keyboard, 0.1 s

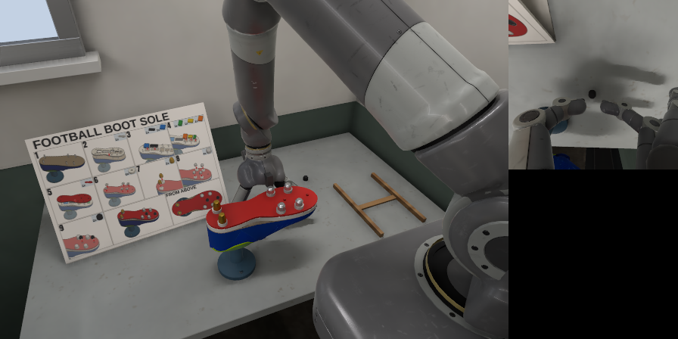R 12 618 644, 6 99 -13, 94 -1 35, 22, tips 0 -23 158, 30 125 157, 0 22 160, -30 124 158. Base. Camera 656, -1 59 81, 100 2 0

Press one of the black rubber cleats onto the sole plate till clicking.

> d1 f5 s1
